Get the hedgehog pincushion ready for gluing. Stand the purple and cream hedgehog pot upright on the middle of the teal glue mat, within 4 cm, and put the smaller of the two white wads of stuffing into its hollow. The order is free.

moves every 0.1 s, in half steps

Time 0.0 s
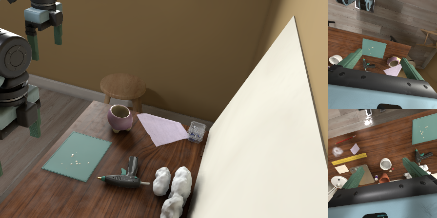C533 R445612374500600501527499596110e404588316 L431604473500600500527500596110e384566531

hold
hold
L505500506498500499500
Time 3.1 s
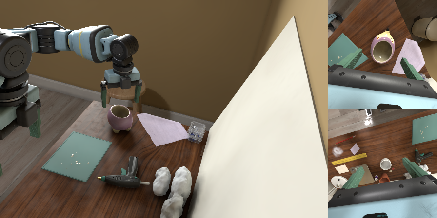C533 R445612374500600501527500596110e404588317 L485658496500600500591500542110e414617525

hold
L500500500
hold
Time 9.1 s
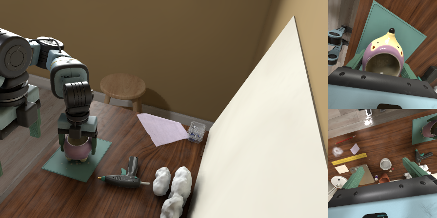C533 R445612374500600501527500596110e404588317 L456680453500600500600500499087e417628519

hold
hold
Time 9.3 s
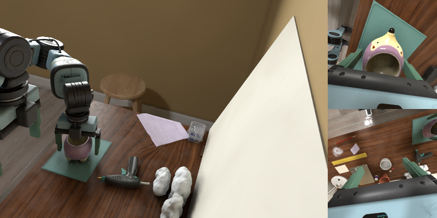C533 R445612374500600501527500596110e404588317 L456680453500600500600500499110e417628519

hold
hold
L502480501
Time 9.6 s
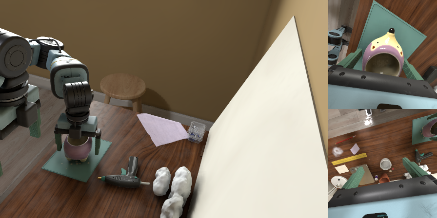C533 R445612374500600501527500596110e404588317 L456680453500600500600500499110e417628519

L504454499
L502430499
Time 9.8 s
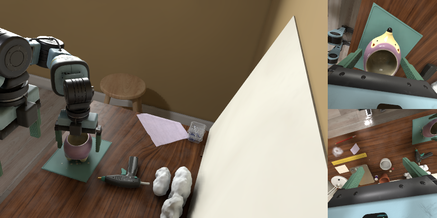C533 R445612374500600501527500596110e404588317 L457675453500600500600500499110e417627519

L505416497500500500495
L526420489501502498500
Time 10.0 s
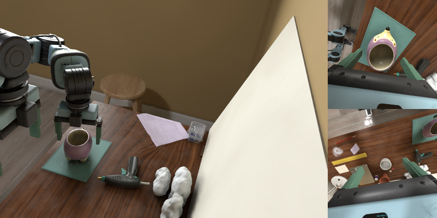C533 R445612374500600501527500596110e404588317 L457666453500600500600500499105e419624518

L552440478500504494492
L574466468500504492500
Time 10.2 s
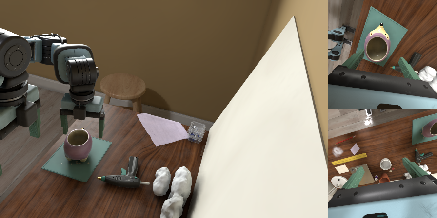C533 R445612374500600500527500596110e404588317 L463659450502600500600498497097e422623515

L586486463498506491493
L593498461498506491500e541496441
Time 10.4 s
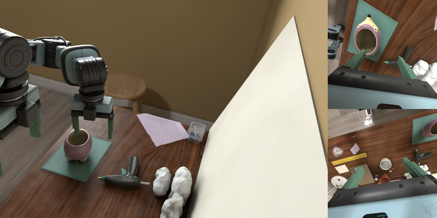C533 R445612374500600500527500596110e404588317 L472657447505600499600495495090e427623508

L595502462498506491492e540492437
L596504460499506489500
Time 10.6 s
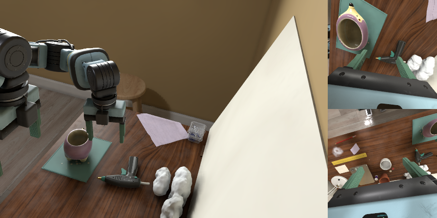C533 R445612374500600500527500596110e404588317 L482657443508600498599492493082e432622502

L594506459499506489490
L594508459499506489500
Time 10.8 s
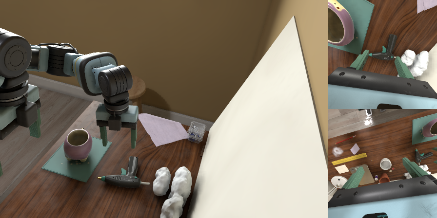C533 R445612374500600500527500596110e404588317 L492658438511599498599489491072e435622494

L596508460498506487491
L599508461498506485500
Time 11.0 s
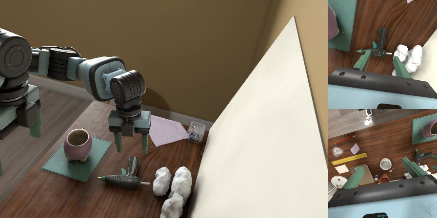C533 R445612374500600500527500596110e404588317 L503658434515599497598485488063e439621486

L596508464500506487495
L578506469499506489500
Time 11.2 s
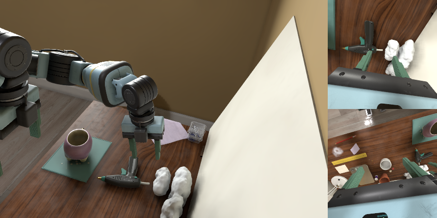C533 R445612374500600500527500596110e404588317 L513659430518598496597481486058e441619476

L556504479498504491500
L530502490
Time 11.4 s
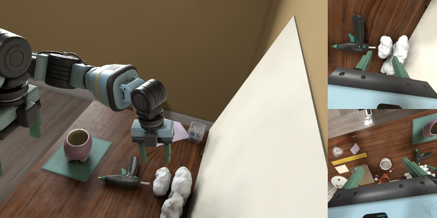C533 R445612374500600501527500596110e404588317 L519659427521598495596479485058e442617470

L511500497
hold
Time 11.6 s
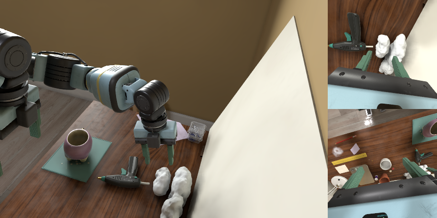C533 R445612374500600500527500596110e404588317 L521659427522598495596478485058e443616468

hold
hold
hold
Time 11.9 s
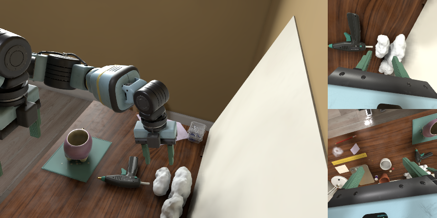C533 R445612374500600501527500596110e404588316 L521659427522597495596477485058e443617468

L502516499
L507532498
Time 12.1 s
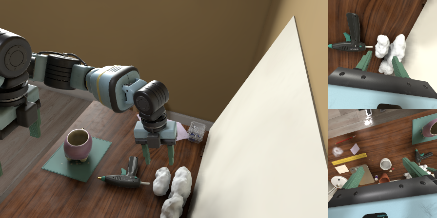C533 R445612374500600501527500596110e404588316 L521660427522597495596477485058e443617468

L509548497500498500500
L512554493
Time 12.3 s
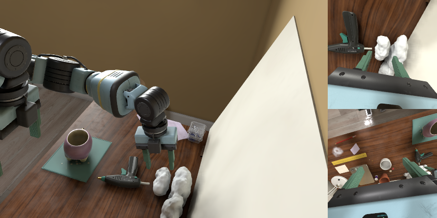C533 R445612374500600501527500596110e404588316 L522665427522597495596477485058e442619466

L512558495
L511552497
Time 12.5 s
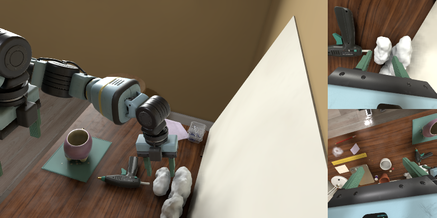C533 R445612374500600501527500596110e404588317 L523672426522597495596478486058e442621463

L506532500
L502514499
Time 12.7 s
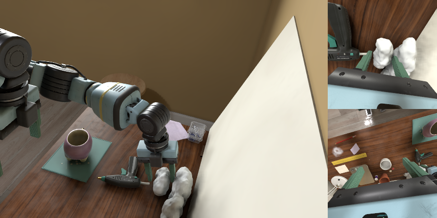C533 R445612374500600501527500596110e404588317 L524676426522597495596478485058e442622461

hold
hold
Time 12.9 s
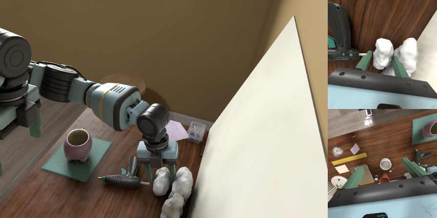C533 R445612374500600501527500596110e404588317 L524676426522597495596477486058e442622460

L500500500500500500460
L500500500500500500460
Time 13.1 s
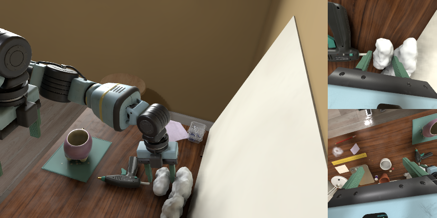C533 R445612374500600501527500596110e404588316 L524676426522597495596477486052e442622460

L500500500500500500460
L500500500500500500490
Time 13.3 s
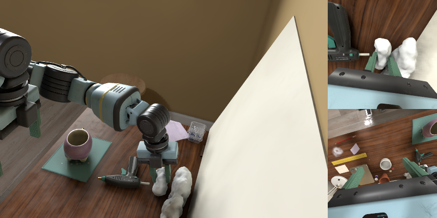C533 R445612374500600501527500596110e404588316 L524676426522597495596477486023e442622460

L500500500500500500490
L500500500500500500490
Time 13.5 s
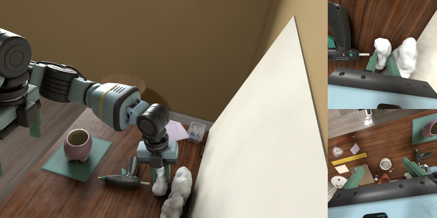C533 R445612374500600501527500596110e404588316 L524676426522597495596477486027e442622460

L500500500500500500490
L500500500500500500493
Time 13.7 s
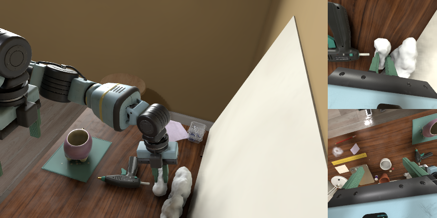C533 R445612374500600501527500596110e404588316 L524676426522597495596477485017e442622460

L500500500500500500492
hold
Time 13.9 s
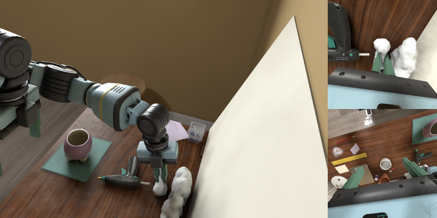C533 R445612374500600501527500596110e404588316 L524676426522597495596477485008e442622460

L500500500500500500497
hold
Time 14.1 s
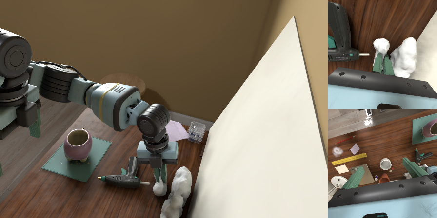C533 R445612374500600501527500596110e404588316 L524676426522597495596477485003e442622460

L500500500500500500505
hold
